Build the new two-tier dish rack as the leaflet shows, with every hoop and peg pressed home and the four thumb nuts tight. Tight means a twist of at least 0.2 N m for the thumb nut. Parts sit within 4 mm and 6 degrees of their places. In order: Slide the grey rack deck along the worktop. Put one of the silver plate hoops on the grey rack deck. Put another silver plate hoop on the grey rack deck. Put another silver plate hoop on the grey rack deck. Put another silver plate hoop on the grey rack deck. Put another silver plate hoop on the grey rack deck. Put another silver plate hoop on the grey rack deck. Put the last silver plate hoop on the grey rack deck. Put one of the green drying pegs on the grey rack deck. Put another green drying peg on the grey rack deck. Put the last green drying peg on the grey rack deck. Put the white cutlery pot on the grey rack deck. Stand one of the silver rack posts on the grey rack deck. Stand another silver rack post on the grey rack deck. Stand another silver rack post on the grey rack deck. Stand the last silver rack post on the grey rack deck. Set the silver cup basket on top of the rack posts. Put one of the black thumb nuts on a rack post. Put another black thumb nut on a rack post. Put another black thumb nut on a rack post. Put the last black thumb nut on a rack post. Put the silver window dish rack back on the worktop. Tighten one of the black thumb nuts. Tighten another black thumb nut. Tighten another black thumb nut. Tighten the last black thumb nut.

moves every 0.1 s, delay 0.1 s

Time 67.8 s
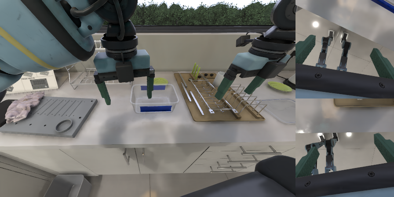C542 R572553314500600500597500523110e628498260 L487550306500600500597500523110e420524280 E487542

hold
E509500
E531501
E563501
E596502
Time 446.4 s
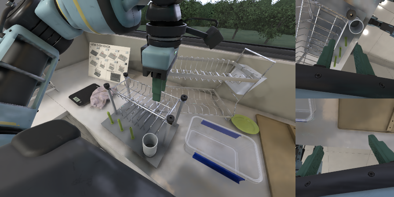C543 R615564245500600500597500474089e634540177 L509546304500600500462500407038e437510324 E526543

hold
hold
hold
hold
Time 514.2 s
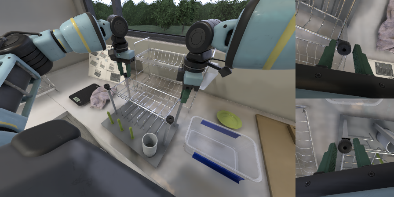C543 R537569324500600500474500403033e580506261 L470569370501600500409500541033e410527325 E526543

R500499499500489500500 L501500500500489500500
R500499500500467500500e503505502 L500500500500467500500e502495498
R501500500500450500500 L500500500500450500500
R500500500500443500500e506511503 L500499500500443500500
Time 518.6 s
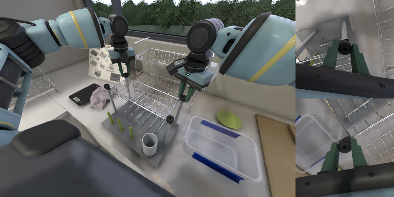C543 R537569324500600500453500588024e586524266 L471569371500600500595500532025e410520323 E526543

R500501500500558500500 L500502501501558500500
R500501500500558500500 L500501500501558500500e498503500
R500501500500559500500 L500501500500559500500
R500501500500559500500e499492497 L500501500500559500500
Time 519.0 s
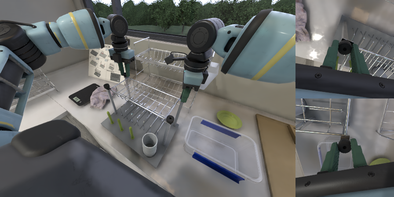C543 R537569324500600500540500592024e586521265 L471569370500600500584500446025e410521323 E526543

R500501501500558500500 L500501500501559500500
R500501501500558500500e497491498 L500501500501558500500e499504501
R500501501500559500500 L500502501500558500500
R500501500500559500500 L500502501500559500500e501501501
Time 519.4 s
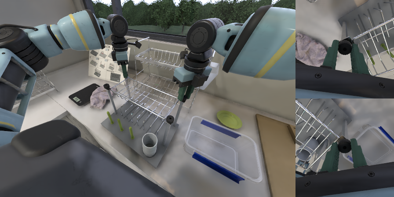C543 R537569324500600500596500526024e585518264 L471569370500600500510500401025e410523324 E526543

R500501500500558500500 L500502500500559500500
R500501501500558500500e495489498 L501502500501558500500
R500501501500559500500 L501502500500558500500
R500501500500559500500 L500501500500559500500e499503500
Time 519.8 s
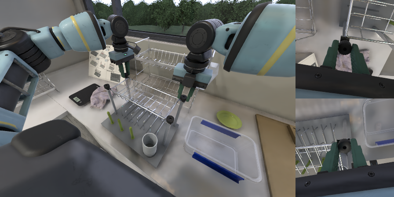C543 R537569324500600500581500441024e584514263 L471569370500600500429500430025e410525324 E526543

R501501500500558500500e495489497 L500501500500558500500
R500501500500557500500 L500501500500557500500
R500501500500554500500e494489497 L500501500500554499500
R500501500500540500500 L500501500500540499500
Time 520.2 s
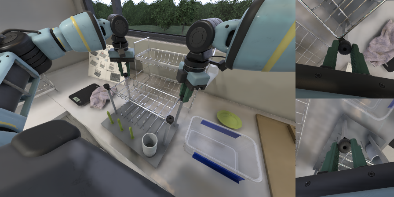C543 R537569324500600500506500400024e582509261 L471569370500600500401500510025e410526324 E526543

R500501500500523500515 L500501500500524500515
R500501500500511500509 L500501500500511500508
L500501501500503499500
hold
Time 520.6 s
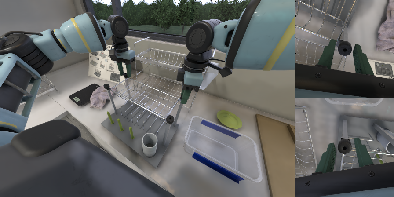C543 R537569324500600500474500404033e580507261 L471569370500600500409500542033e410527325 E526543

R500500500500497500500 L500500500500497500500
R500500500500478500500 L500499500500478500500e500497499
R500500500500456500500 L500500500500457500500
R500500500500447500500e505510503 L501500500500447500500e499496500
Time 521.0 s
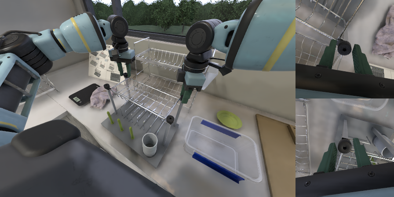C543 R537569324500600500497500400033e581508261 L471569371500600500402500519033e410527325 E526543

R500500500500445500500 L500501500500444500500
R500499500500444500500e504509503 L500500500500444500500e501495499
R501500500499444500500 L500500500500444500500
R501500500500444500500e503510504 L500499500500444500500
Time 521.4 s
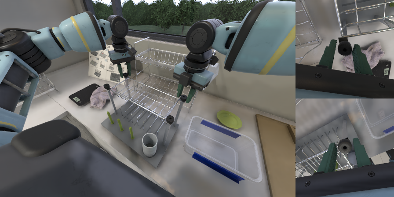C543 R537569324500600500573500432033e583512262 L471570370500600500421500439033e410525324 E526543

R500501501500443500500 L500501500500443500500
R500500500500443500500e502508503 L500500500500443499500e501494499
R500500500500443500500 L500500499500443499500
R500499500500443500500e501508503 L500499500500443500500
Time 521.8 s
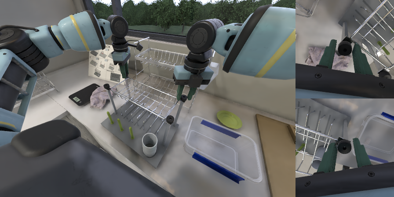C543 R537569324500600500599500512033e585517263 L471569370500600501496501400033e410524324 E526543

R500500500500443500500 L500500500499443500500
R500500500500442500500e501506502 L500500500499442500500e500495498
R500501500500442500500 L500501500500442500500
R499500500500442500500 L500499500500442500500
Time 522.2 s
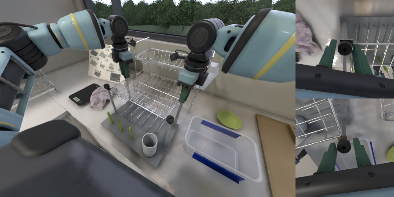C543 R537569324500600500553500585033e586520264 L471569370500600500575500434033e410522323 E526543

R500500500500442500500e500506502 L500500500500442500500e500495498
R500500500500441500500 L500500500500441500500
R500500500501441500500e500504502 L500499499500441500500
R499500500500442500500 L500500500500442500500
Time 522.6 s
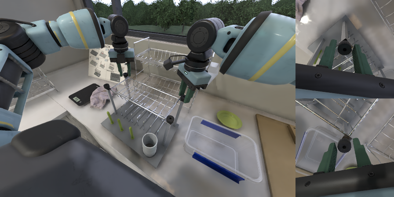C543 R537569324500600500457500590033e586524265 L471569370500600500596500528033e410520323 E526543

R500500500500442500500 L500500500500442499500e500494498
R500501500500441500500 L500500500500441499500
R500500500500441500500e500504501 L500500500500441500500
R500500500500442500500 L500500500500442500500e502492498
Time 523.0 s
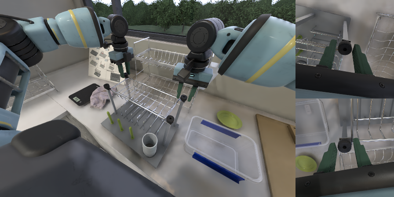C543 R537569324500600500406500533033e586526266 L471569370500600500548500588033e410518322 E526543

R500500500500442500500 L500500500500442500500
R500500499500452500500 L500500500500452500500
R500501500500469500500 L500501500500469500500
R500500500500484500467 L500500500500484500467
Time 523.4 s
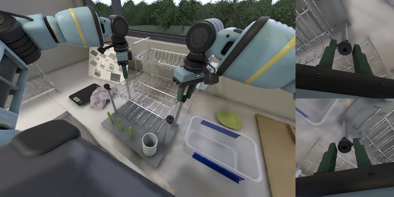C543 R537569324500600500409500458033e586528267 L471569370500600500473500596033e411516321 E526543

R500500500
hold
hold
hold
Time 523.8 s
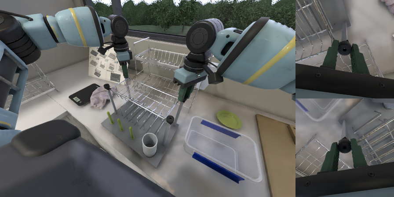C543 R537569324500600500413500450024e586529267 L471569370500600500465500594025e411516321 E526543

hold
hold
R500501500500524500500e501495499 L500501500500524500500e500499500
R500501500500547500500 L500501500500548500500
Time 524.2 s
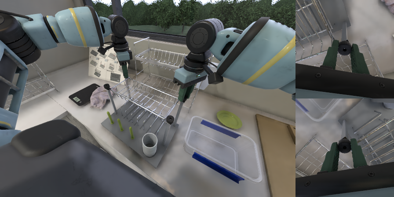C543 R537569324500600500411500455024e586529267 L471569370500600500470500595025e411516321 E526543

R500501500500556500500 L500501500500556500500
R500501501500558500500e500495499 L500501500500557500500e499505502
R500501501500557500500 L500501500500557500500
R500501500500556500500e500495499 L500501500500556500500
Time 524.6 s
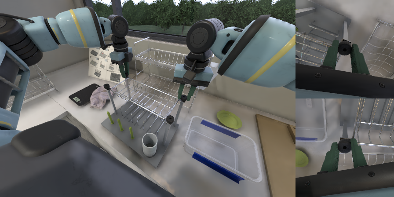C543 R537569324500600500407500538024e586527266 L471569370500600500552500585025e411517322 E526543

R500501500500557499500 L500501501500557500500
R500501500500558499500e500493498 L500501501500558500500e499506502
R500501500500558500500 L500501500500558500500
R500501500500558500500 L499501500500558500500e499503501
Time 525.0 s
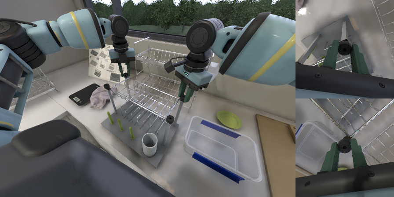C543 R537569324500600500470500595024e586524266 L471569371500600500599500514025e411520323 E526543

R500501500500558499500 L499501500500558500500
R500501500500558499500e499491498 L500501500500559500500e498504500
R500501500500558500500 L500501500500558500500
R500501500500557500500 L500501500500556500500e498504500
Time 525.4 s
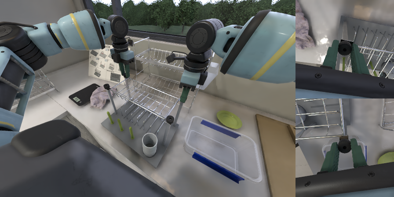C543 R537569324500600500564500577024e586520265 L471569370500600500565500424025e410522323 E526543

R500501501500557500500 L500501500500557500500
R500501501500558500500e497490498 L500501500500558500500e499502500
R500501501500558499500 L500501500500558500500
R500501500500558499500 L500501500500559500500
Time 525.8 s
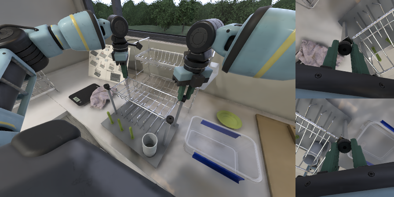C543 R537569324500600500599500510024e585518264 L471569370500600500495500400025e410523324 E526543

R500501500500557500500e497490497 L500501500500558500500e499504501
R500501500500556500500 L500501500500556500500
R500501500500556500500 L500501500500555500500
R500501500500556500500e496489497 L499501501500556500500e499502500
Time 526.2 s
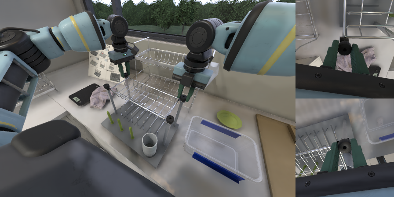C543 R537569324500600500572500431024e584513263 L471569370500600501420500440025e410525324 E526543

R500501500500556500500 L500501500500557500500
R500501500500557500500 L500501500500557500500
R500501500500549500500e494491498 L500501500500548500500e499502501
R500501500500531500500 L500501501500531500500
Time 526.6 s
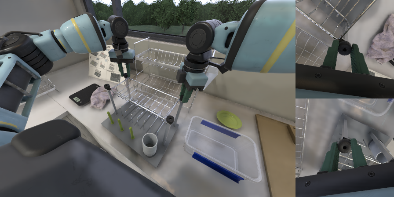C543 R537569324500600500495500400024e582510262 L471570370500600500402500521025e410527325 E526543

R500501500500515500515 L500501501500516500514
R500501500500505500509 L500501501500505500508
R500501500500501500500
hold
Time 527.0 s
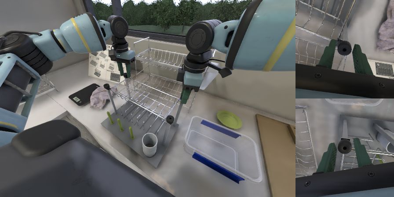C543 R537570324500600500474500403033e581507261 L470570370500600500409500541033e410527324 E526543

R500499500500487500500 L500499499500487500500
R500500500500464500500e503506502 L500499500500465500500
R500500500499449500500 L500500500500450500500e500496499
R500500500500445500500 L500500500500445500500
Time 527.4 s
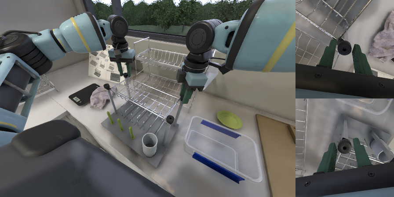C543 R537569324500600500510500400033e582509261 L470569370500600500400500507033e410527324 E526543

R500500500500445500500 L500500500500444500500e499496498
R501501500500445500500 L500501500500444500500
R501500501500444500500e503509503 L500500500500444500500
R500500500500443500500 L501500500500443499500
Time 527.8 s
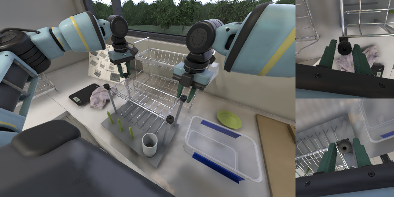C543 R537570324500600500587500451033e584515263 L471570370500600500437500422033e410525324 E526543

R499500500500442500500e501508503 L501500500500442499500e499495498
R500501500500442500500 L500501500499442500500
R500499500500442500500e502508502 L500499500499442500500
R500499500500441500500 L500499500500442500500
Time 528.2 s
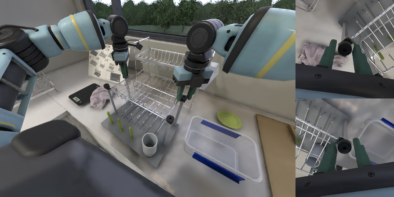C543 R537569324500600500597500526033e585518264 L471569370500600500510500401033e410524324 E526543

R500500500500441499500e500507502 L500500500500442500500e500494498
R500501500500442499500 L500501500500441500500
R499500500500442500500e500505502 L500500500500441500500
R500500501500442500500 L500500500500442500500
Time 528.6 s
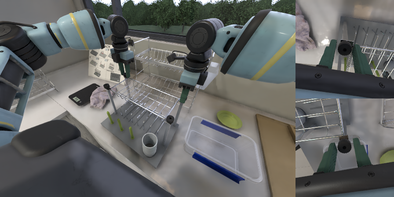C543 R537569324500600500540500592033e586521265 L471569370500600500584500446033e410522323 E526543

R500500500500441500500 L500500500500442500500e501495499
R500501500500441500500 L500500500500442499500
R500500500500442500500 L500500500500442499500e500494498
R500501500500442500500e501506501 L500501500499441500500
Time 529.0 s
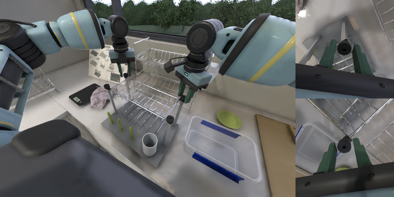C543 R537570324500600500453500588033e586524266 L471570371500600500595499532033e410520323 E526543

R499499500500442500500 L500499500500441500500
R500500500500442500500e500504501 L500499500500442500500
R500501499500442500500 L499501500500442500500
R500499500500443500500 L500500500500443500500e501494498
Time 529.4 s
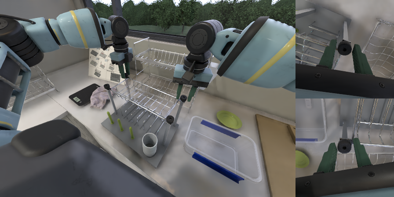C543 R537570324500600500402500519033e586527266 L471570371500600500534500594033e411518322 E526543

R500500500500448500500 L501499500500448499500
R500500500500463500500 L501500500500463500500
R501501500500479500467e500498500 L499500500500479500467
R500500501500491500500 L499500500500492500500
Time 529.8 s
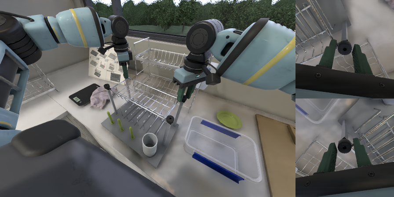C543 R537569324500600500411500454032e586529267 L471570371500600500469500595033e411516322 E526543

L500500500500498500500
hold
hold
hold
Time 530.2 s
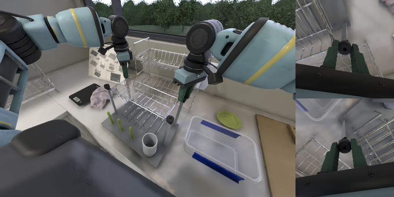C543 R537570324500600500414500450024e586528267 L471570371500600500464500593025e411516322 E526543

hold
hold
R500500500500524500500 L500501500500524500500
R500501500500548500500 L500502500500548500500e499504501
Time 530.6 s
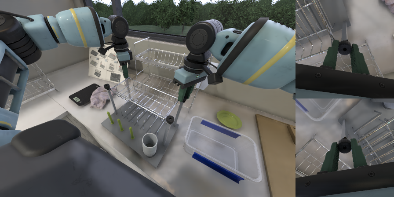C543 R537570324500600500411500454024e586528267 L471570371500600500470500595025e411516322 E526543

R500501500500556500500 L500502500500556500500
R500501500500557500500e501495498 L500502500500558500500e499504501
R501501500500558500500 L500502501500559500500
R501501500500559500500e500494499 L500502500500559500500
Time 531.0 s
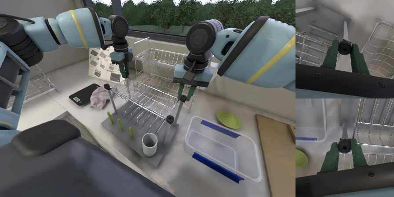C543 R537570324500600500412500548024e587527266 L471570371500600500561500579025e411518322 E526543

R500501500500559500500 L500501500500558500500
R500501500500558500500 L500501501500559500500e498504500
R500501500500558500500e499493499 L500501501500559500500
R500501500500559500500 L500501501501559500500
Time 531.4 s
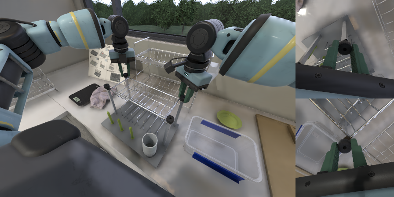C543 R537569324500600500471500596024e587525266 L471569370500600500599500512025e410520323 E526543

R500501500500559500500e499493499 L500502501501558500500e498505501
R500501501500558500500 L500502501500558500500
R500501501500558500500e498493499 L500502500500559500500
R500501501500559500500 L500501500500559500500
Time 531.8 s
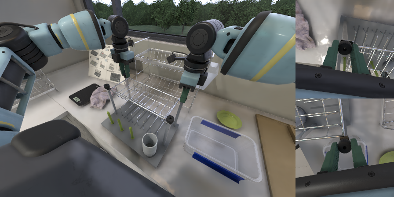C543 R537570324500600500566500575024e586521265 L471570371500600500563500422025e410523324 E526543

R500501500500559500500e498491498 L500501500500558500500e499502500
R500501500500558500500 L500501500500558500500
R500501500500557500500 L500502500500558500500
R500501501500556500500e497491498 L500502501500557500500e501502501
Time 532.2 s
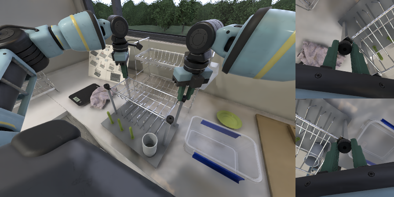C543 R537569324500600500600500496024e585518264 L471570370500600500479500402025e410525324 E526543

R500501501500556500500 L500502501500555500500
R500501501500556500500e496491498 L500502501500555500500
R500501501500556500500 L500502501500557500500
R501501500500557500500e496489497 L500502500500558500500e499503500
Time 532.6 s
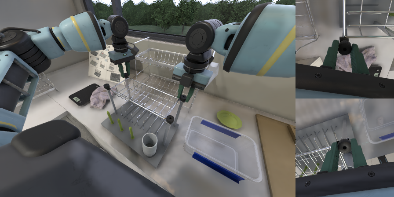C543 R537569324500600500570500429024e584514263 L471569370500600500418500442025e410525324 E526543

R501501500500558500500 L500502500500557500500
R500501500500557500500e495489497 L500502500500556500500
R500501500500545500500 L500502501500545500500
R500501500500528500514 L500502500500528499514
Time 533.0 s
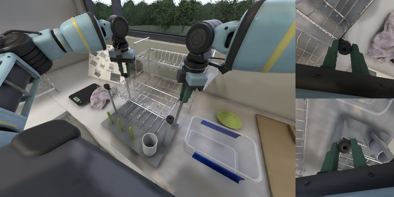C543 R537570324500600500486500401024e582509261 L471570371500600500404500529025e410527325 E526543

R500501500500514500509 L500502500500514499508
L500500501500505500500
hold
hold
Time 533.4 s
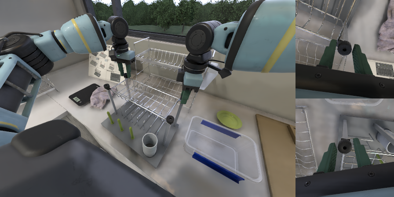C543 R537570324500600500474500403033e582509261 L471570371500600500409500542033e410528325 E526543

R500500500500485500500 L500500499500485500500
R500500500500463500500e502505502 L500501499500463500500e498496500
R500500500500450500500 L500501500500449500500
R501499500500446500500 L500499500500446500500
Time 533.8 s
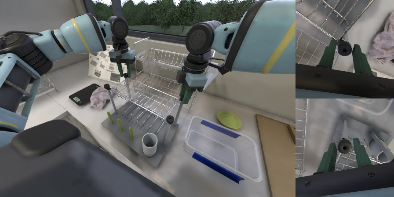C543 R537570324500600500511500401033e582510262 L471570370500600500400500506033e410527325 E526543

R501500500499446500500e504510503 L500500500500446500500e500497498
R500501501500446500500 L500501501500445500500
R499501501500445500500 L500500500500445500500e499496498
R500500500500445500500e502508503 L500500500500446500500
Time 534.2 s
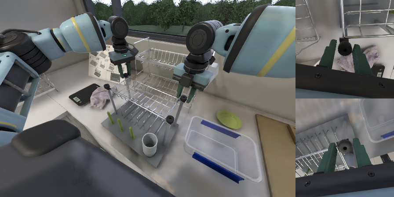C543 R537570324500600500581500441033e584514263 L471570370500600500429500430033e410526324 E526543

R499499500500446500500 L500499500500446500500
R499499500500446500500 L500499501500446500500
R500502500500445500500e501508502 L500501500500445500500e501498500
R500500500500446500500 L501500500500445500500
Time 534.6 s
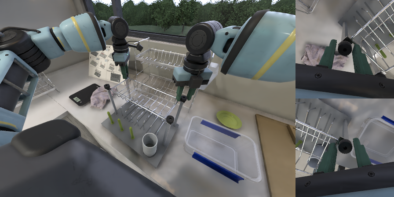C543 R537570324500600500598500521033e585519264 L471570371500600500504500400033e410525324 E526543

R500500499500446499500 L500499500500446500500e501496499
R501500500500445500500 L500499500500446499500
R501500500500446500500e501504501 L500500500500446499500e500496499
R500500500500446500500 L500500500499446500500
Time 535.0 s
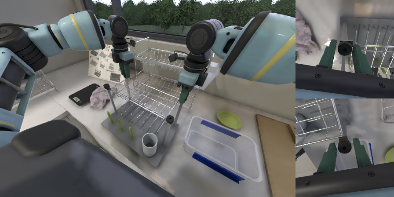C543 R537569324500600500550500587033e586522265 L471570370500600501577500436033e410523323 E526543

R499500500500446500500 L500500500499446500500e502494499
R500501501500446500500 L500501500500445500500
R500499500500445500500e500503501 L500500500500445500500
R500500500500445500500 L499500500500446500500
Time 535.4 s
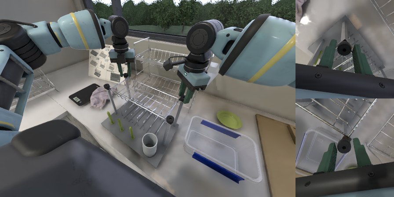C543 R537570324500600500470500595033e586524266 L471570371500600500599500515033e410521323 E526543

R500500500500446500500 L499500500500446500500e500494498
R500501500500446500500 L499500500500446500500
R500500500500456500500 L500499500500456500500
R499501500500472500467 L500501500500472500467
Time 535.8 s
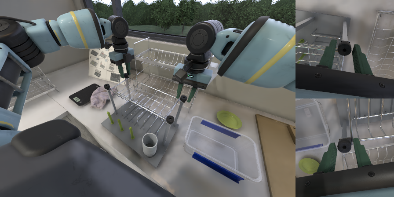C543 R537570324500600500410500543033e586527266 L471570371500600500558500582033e410519322 E526543

R499500501500486500500 L501500500500486500500
R500500500 L500500500
hold
hold
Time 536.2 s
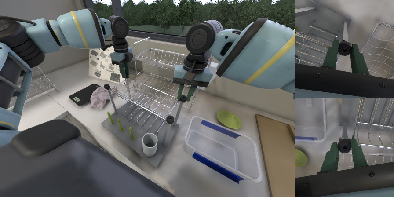C543 R537570324500600500403500526025e586528267 L471570371500600500541500591024e411519322 E526543

hold
hold
R500501500500523500500e500495499 L500500500500523500500e500498499
R500501500500547500500 L500501500500547500500
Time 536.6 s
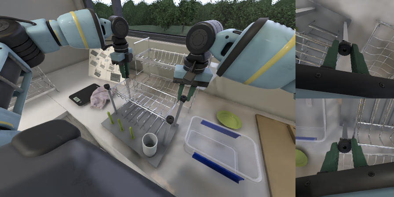C543 R537570324500600500405500531025e586528267 L471570371500600500546500589024e411519322 E526543

R500501500500554500500 L500501500500554500500
R500501500500554500500e500494498 L500501500500554500500e498504500
R500501500500555500500 L500501500500555500500
R500501500500555500500 L500501500500555500500
